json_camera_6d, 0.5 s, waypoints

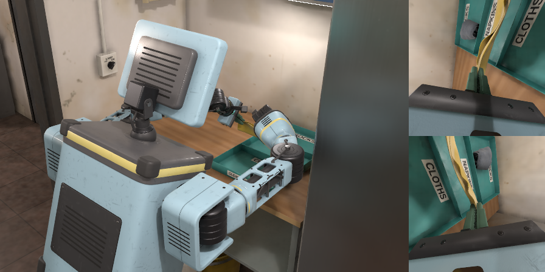R 308 2 1709, 45 32 83, 45 -89 10, 3. L 153 -63 1830, 52 35 78, -45 89 -10, 3. Base. Camera 969, 0 -88 -47
{"right": {"position": [0.308, 0.002, 1.709], "rotation": [-0.768, -0.329, 0.550, 0.451, -0.887, 0.100], "gripper": 0.003}, "left": {"position": [0.153, -0.063, 1.830], "rotation": [0.730, 0.294, -0.616, -0.446, 0.889, -0.105], "gripper": 0.003}, "base": [0.000, 0.000, 0.000]}

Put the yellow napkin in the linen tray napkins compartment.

{"right": {"position": [0.365, -0.001, 1.717], "rotation": [-0.768, -0.329, 0.550, 0.452, -0.886, 0.101], "gripper": 0.000}, "left": {"position": [0.211, -0.066, 1.840], "rotation": [0.730, 0.296, -0.615, -0.452, 0.885, -0.111], "gripper": 0.000}, "base": [0.000, 0.000, 0.000]}
